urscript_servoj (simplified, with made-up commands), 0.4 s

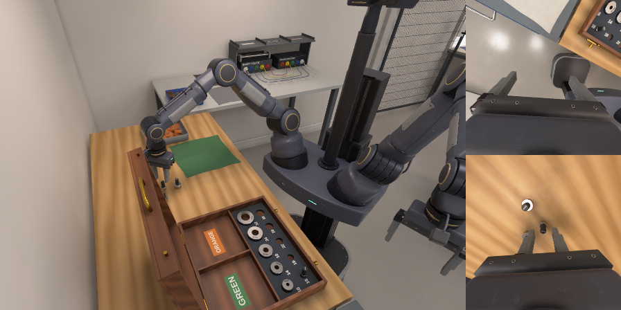R joints 14 42 -6 70 -17 62 -41, 553 -393 68, 0 0 -100, 50 -87 1, 36. L joints 20 -1 0 101 -20 74 -16, 346 396 224, 0 0 -100, 0 -100 0, 110. Torso joints 485. Base. Camera 917 352 772, -57 -56 -60, -71 70 2
right: servoj([0.2438, 0.7249, -0.1021, 1.2288, -0.3003, 1.0900, -0.7150])
right: rq_move(173)
left: servoj([0.3490, -0.0156, -0.0001, 1.7568, -0.3410, 1.2928, -0.2724])
left: rq_move(0)
set_torso([0.485])
set_base([0.000, 0.000, 0.0000])

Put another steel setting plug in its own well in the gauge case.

right: servoj([0.2575, 0.7610, -0.1053, 1.2439, -0.3041, 1.0378, -0.7136])
right: rq_move(189)
